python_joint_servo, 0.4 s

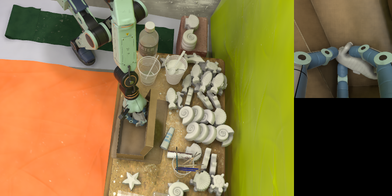R joints 21 75 69 -97 -12 -91, 579 -213 28, 38 0 -93, -91 16 -37, 22, tips 0 -17 146, 17 10 147, -17 9 146. Torso joints 30. Camera 1137 -763 1697, -33 34 -88, 65 76 5
arm.servo_j([0.362, 1.308, 1.210, -1.685, -0.215, -1.585])
arm.gripper.move(0.022)
arm.move_thumb(0.000, -0.017, 0.146)
arm.move_index(0.017, 0.010, 0.147)
arm.move_middle(-0.017, 0.009, 0.146)
torso.move(0.030)

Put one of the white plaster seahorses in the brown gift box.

arm.servo_j([0.362, 1.311, 1.208, -1.678, -0.214, -1.592])
arm.gripper.move(0.031)
arm.move_thumb(0.000, -0.022, 0.146)
arm.move_index(0.021, 0.013, 0.147)
arm.move_middle(-0.022, 0.011, 0.146)
